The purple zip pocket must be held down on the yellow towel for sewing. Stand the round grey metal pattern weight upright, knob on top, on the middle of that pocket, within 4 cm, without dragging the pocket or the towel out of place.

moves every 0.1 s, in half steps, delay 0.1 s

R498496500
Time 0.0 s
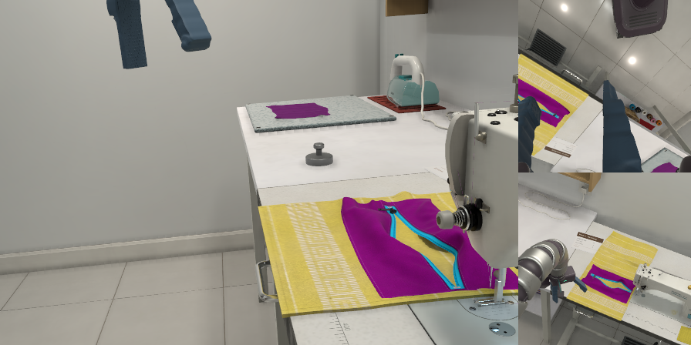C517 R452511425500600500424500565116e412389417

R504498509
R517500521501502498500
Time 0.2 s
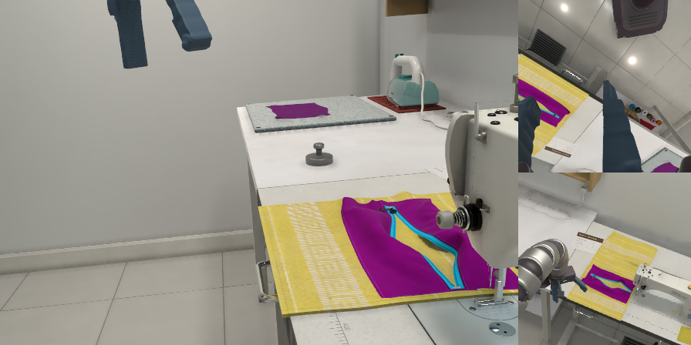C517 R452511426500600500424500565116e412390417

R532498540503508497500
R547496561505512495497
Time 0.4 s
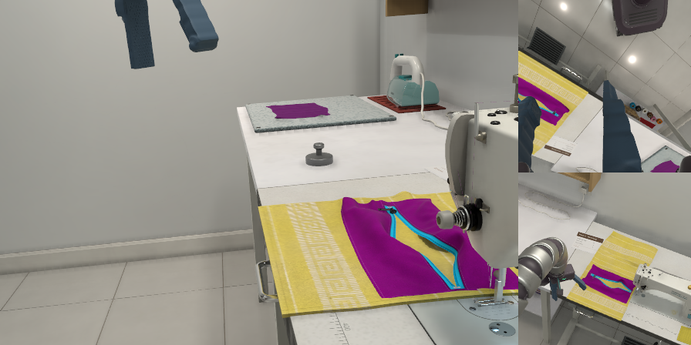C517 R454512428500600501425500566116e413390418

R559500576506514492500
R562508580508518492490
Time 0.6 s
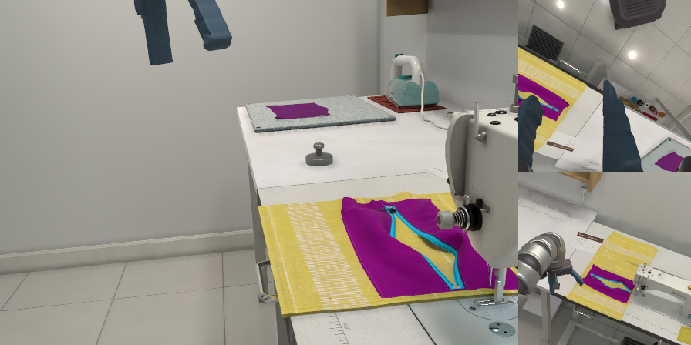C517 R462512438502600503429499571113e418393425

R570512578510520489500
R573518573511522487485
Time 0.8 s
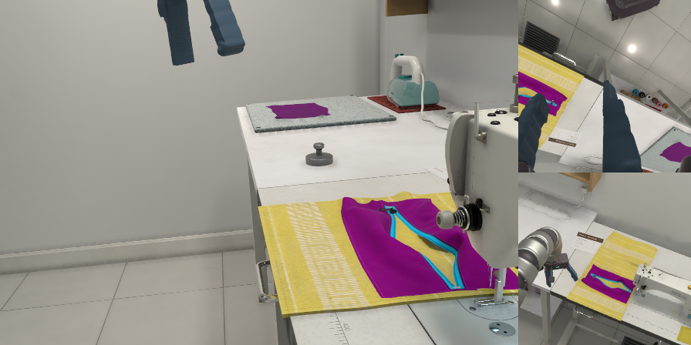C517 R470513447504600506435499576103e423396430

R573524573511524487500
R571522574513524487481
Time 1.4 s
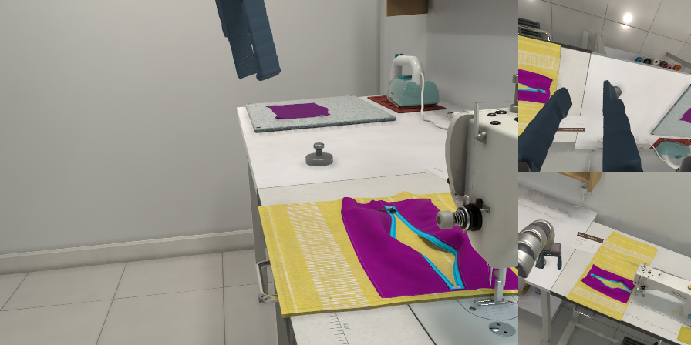C517 R491523469515598514455495589060e433408442

R565538567511522485500
R562542570511522487497
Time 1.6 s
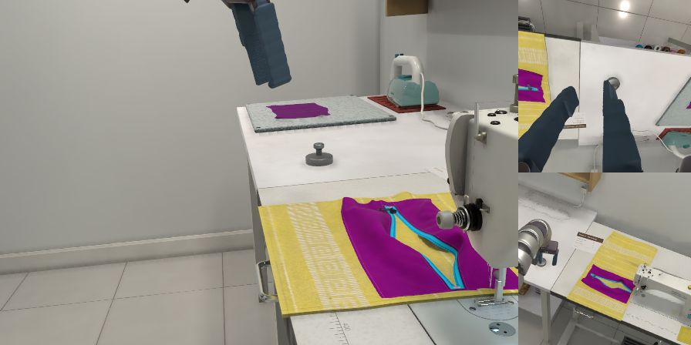C517 R500528478521596516465492593050e438417450

R562540570511520487500
R558546564509516487500
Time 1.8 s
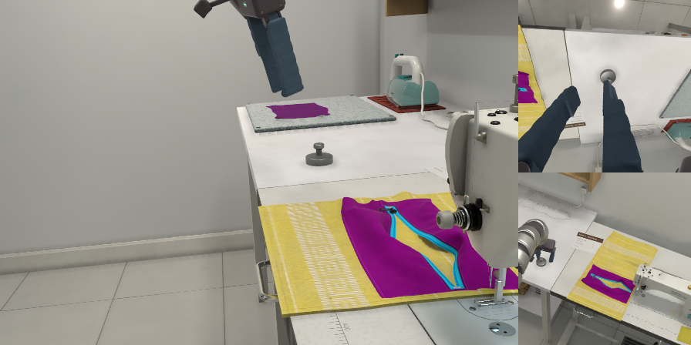C517 R507533486525595517472490595048e441425456

R555552557507512488500
R546562547504508491500
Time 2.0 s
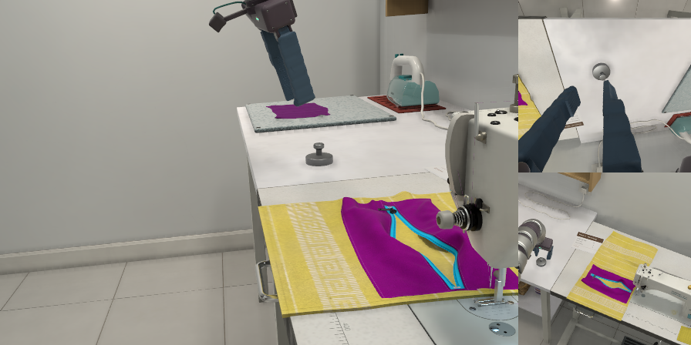C517 R513539492528594518476489596048e444433461

R531560534
R520544522
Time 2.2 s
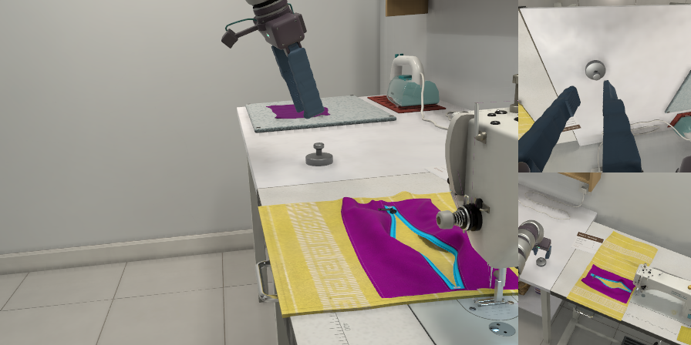C517 R517545496528594518477489597048e445438464

R509522510
R503506503
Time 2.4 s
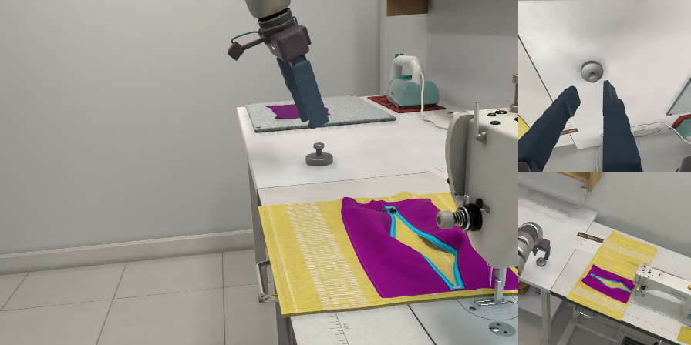C517 R519549498530594518477489597048e447445466

hold
hold
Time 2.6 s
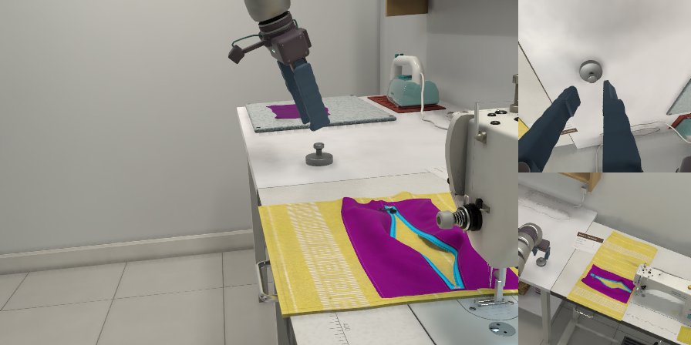C517 R519550498530593518477488597048e446445466

hold
hold
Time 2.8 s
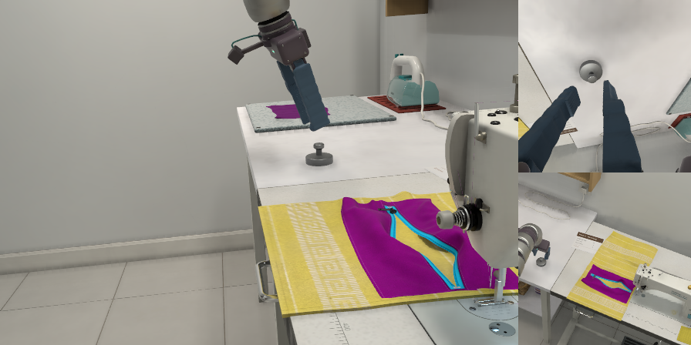C517 R519550498531593518477488597048e446445466

R498496499
R497494497
R498492499
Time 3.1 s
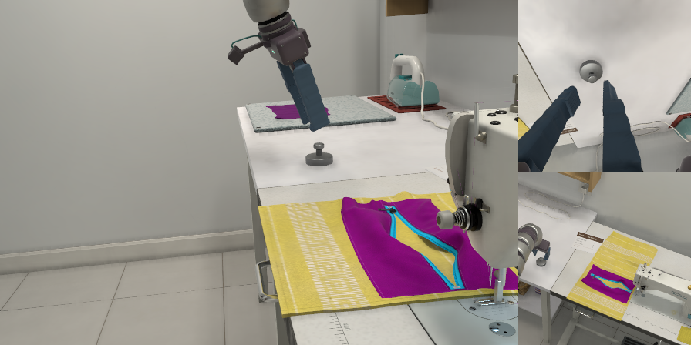C517 R519550498531593518477488597048e446445466

hold
hold
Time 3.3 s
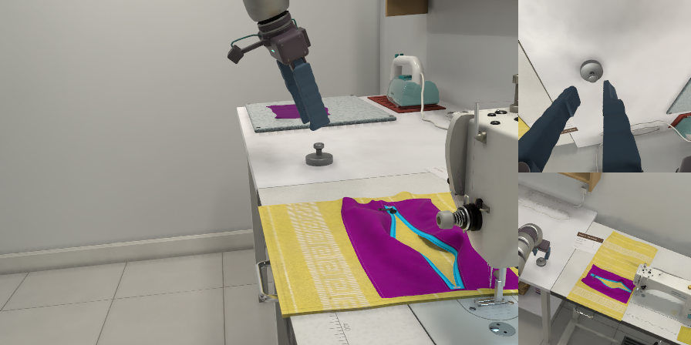C517 R519549498531593518477488597048e446445466

R498500499
R498510499501500498500
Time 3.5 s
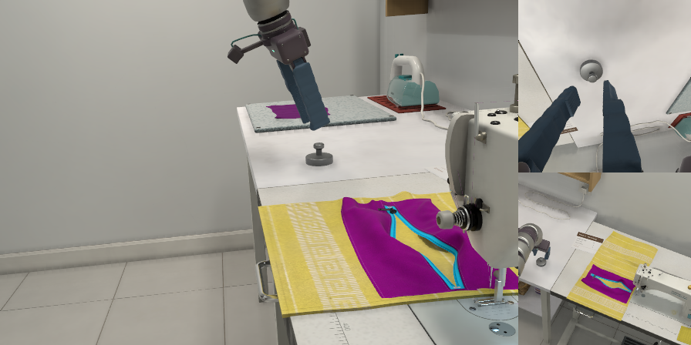C517 R519549498531593518477488597048e446445466

R500524498503502495500
R504536499502502491500
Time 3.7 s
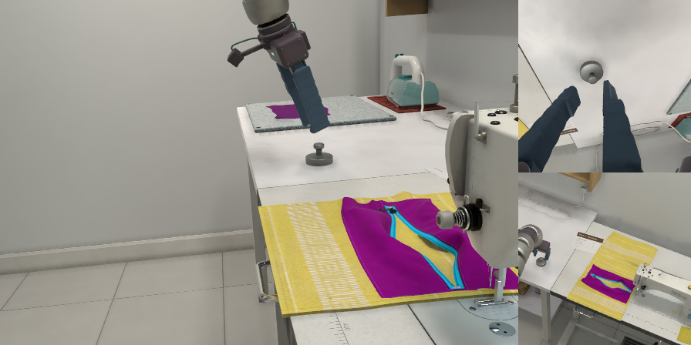C517 R519552498532593519478488597048e446447466

R506544499502502489500
R506534501
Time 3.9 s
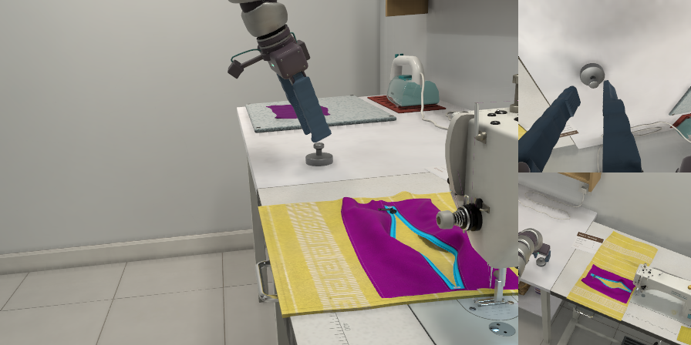C517 R519556498535592519478488597048e446448466

R504524501501500496500
R505514503
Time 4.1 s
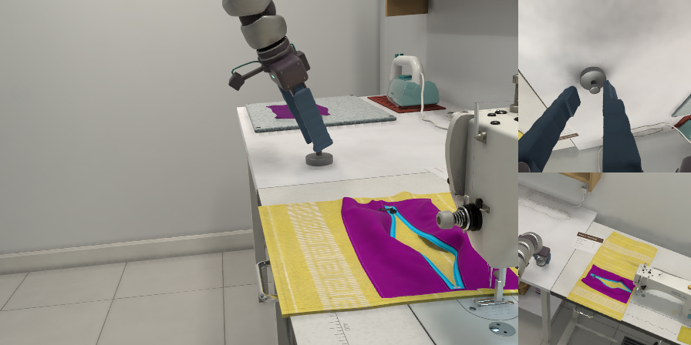C517 R520561498536591520478488597048e447454466

R505510503500500498482
R503504497
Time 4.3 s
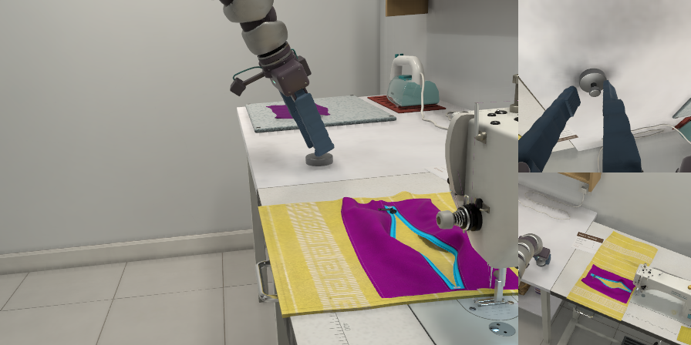C517 R521563498537591519478488597047e447455467

R501500494
R498498492
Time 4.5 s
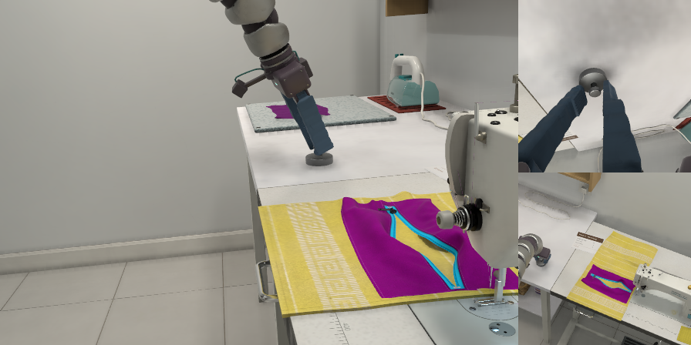C517 R522563497537591519478489597029e447456467

hold
hold
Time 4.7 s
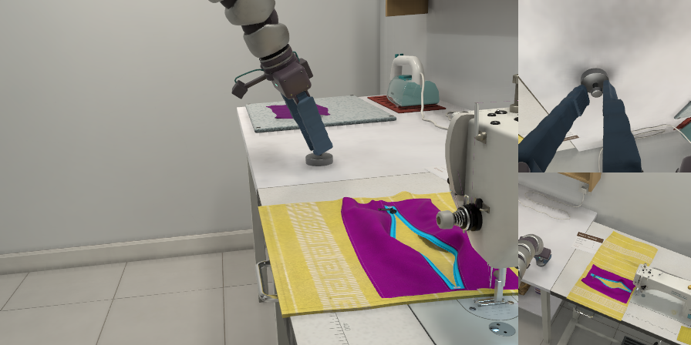C517 R522563497537591519478488597030e447456466

R498496500502500500470
hold
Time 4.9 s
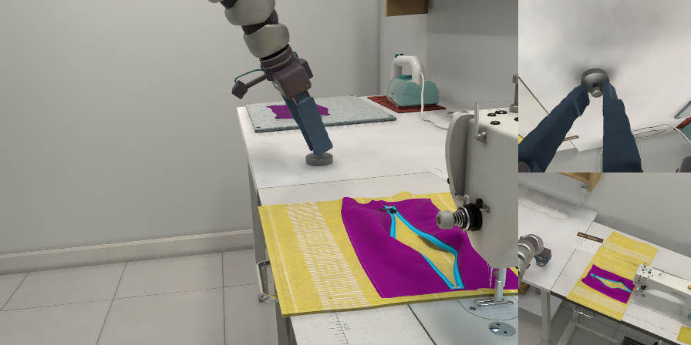C517 R521564497537591520478488597025e447456466

hold
hold
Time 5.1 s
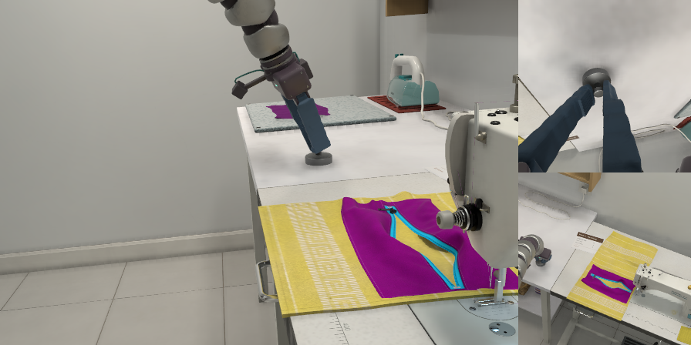C517 R521564497537591520478488597019e447456466

R498492500
R496478501
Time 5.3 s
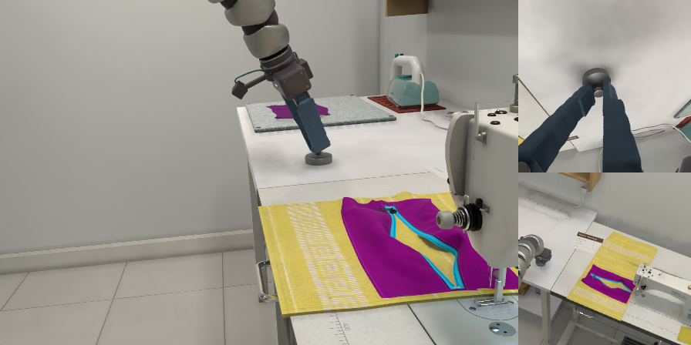C517 R521564497537591520478487597019e447456465

R498460500
R501436496
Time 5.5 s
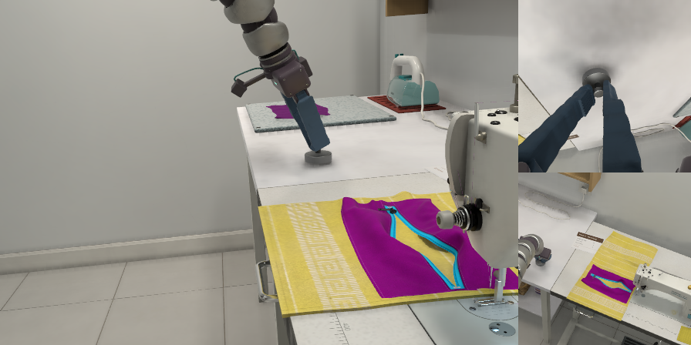C517 R521560497537591520478488597019e447453465

R505420486
R508428465
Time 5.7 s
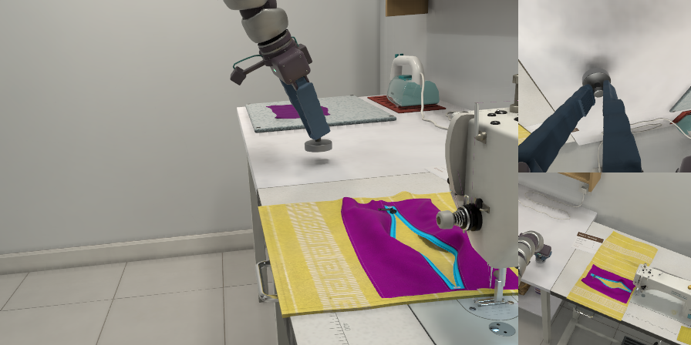C517 R522554496538590520477488597019e447450465

R510448448
R509472451
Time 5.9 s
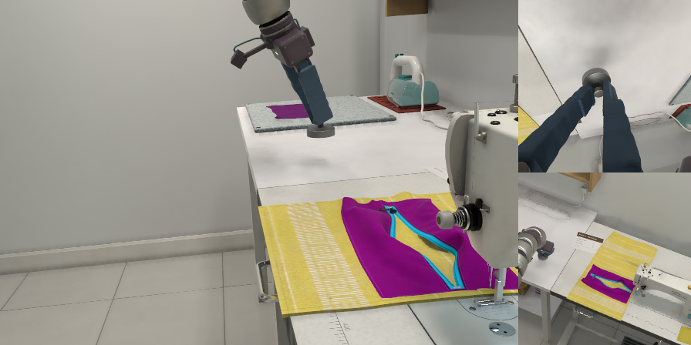C517 R524546490537590520478487597019e447442460

R505488462498500500500
R500496482
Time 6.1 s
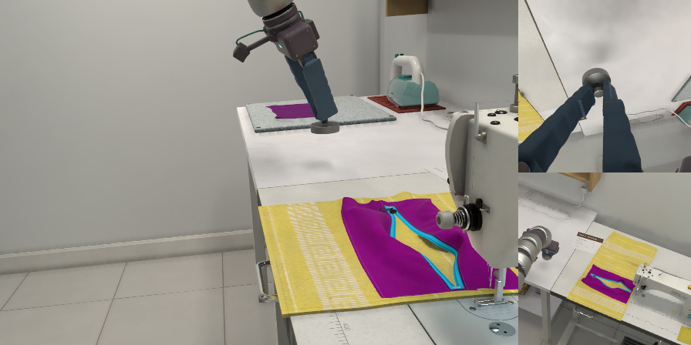C517 R525546486537591520478488597019e448441457

hold
hold
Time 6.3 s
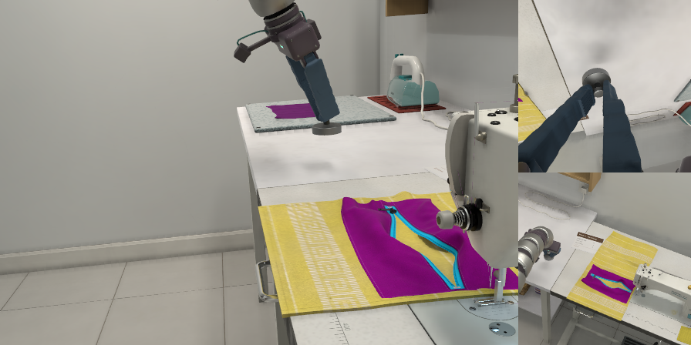C517 R525545485537591520478488597019e447441456

hold
R500494484500502500500
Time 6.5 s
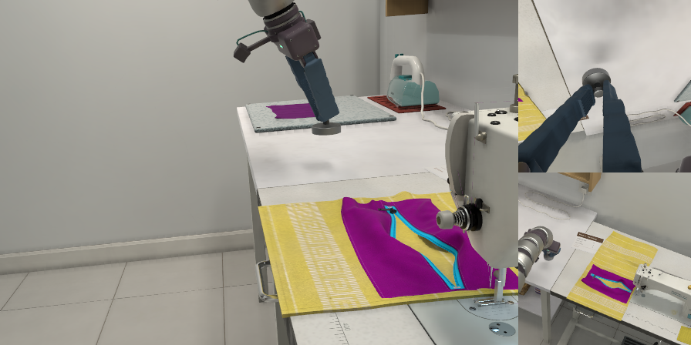C517 R524546485537591520478488597019e447441456

R504492464500504500500
R511490442500506500500
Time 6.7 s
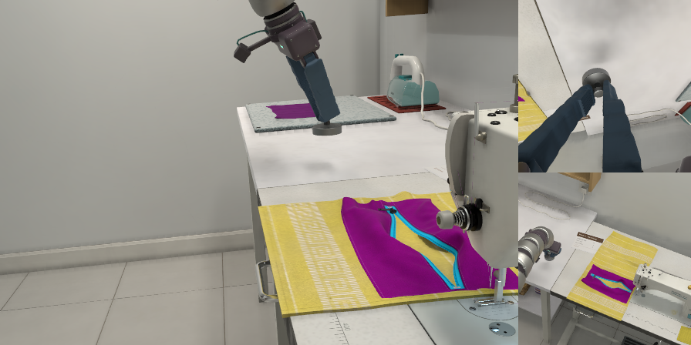C517 R525545482537591519479488597019e448440454

R515490424500508500500
R520494411500512500500
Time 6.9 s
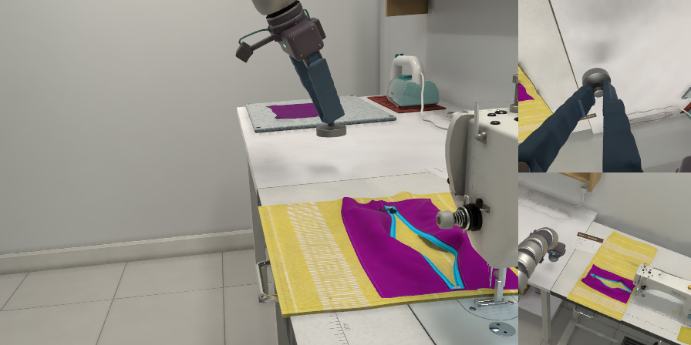C517 R527545474538591518482488598019e449440449

R520496405500516500500
R522496402500520500500
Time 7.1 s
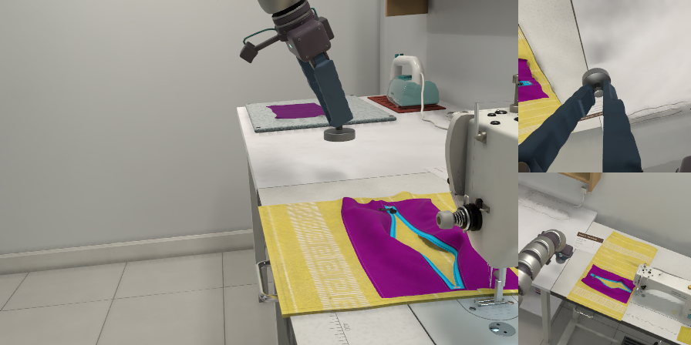C517 R530545464538591517487487598019e450441443

R525496399500520500500
R527496397500520498500
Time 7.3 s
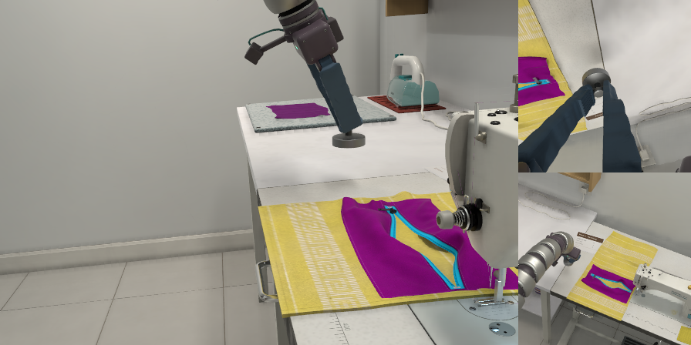C517 R532545452539591514495487599019e451442437

R524496395500520498500
R519496399500520500500
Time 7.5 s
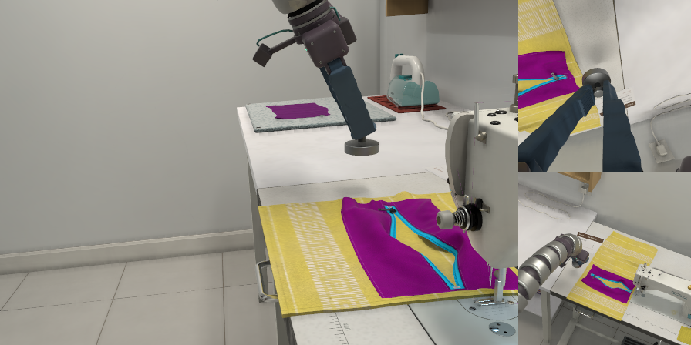C517 R535546441540591511502487599019e453444432

R520494401500522498500
R521492400500520498500
